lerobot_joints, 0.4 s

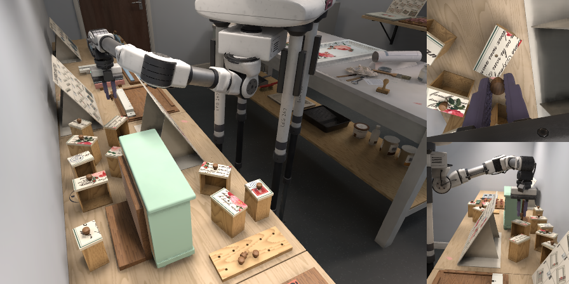R joints 17 110 86 94 70 92 12, 446 -478 225, 1 0 -100, -82 57 -1, 16. Torso joints 668. Base. Camera 1205 406 718, -73 -40 -55, -48 88 0
{"j1.pos": 17.3, "j2.pos": 109.8, "j3.pos": 86.1, "j4.pos": 94.3, "j5.pos": 70.3, "j6.pos": 92.4, "j7.pos": 12.4, "grip.pos": 15, "t1.pos": 668.4, "forward.pos": 0.0, "left.pos": 0.0, "turn_left.pos": 0.0}

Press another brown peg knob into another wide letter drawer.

{"j1.pos": 17.2, "j2.pos": 106.5, "j3.pos": 89.7, "j4.pos": 96.6, "j5.pos": 74.0, "j6.pos": 88.4, "j7.pos": 11.5, "grip.pos": 0, "t1.pos": 668.4, "forward.pos": 0.0, "left.pos": 0.0, "turn_left.pos": 0.0}
